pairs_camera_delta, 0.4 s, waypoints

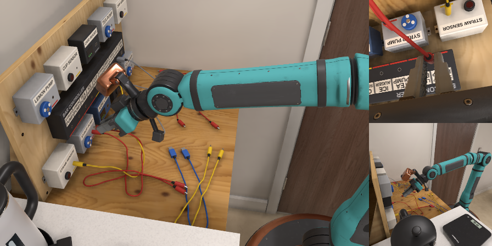R -208 8 889, -77 34 54, -24 63 -74, 12. Camera 738, -1 -76 -65

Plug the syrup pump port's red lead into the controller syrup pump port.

position x=-45 y=+1 z=+7 rotation rx=+0.0 ry=-2.2 rz=-2.0 grip=-12
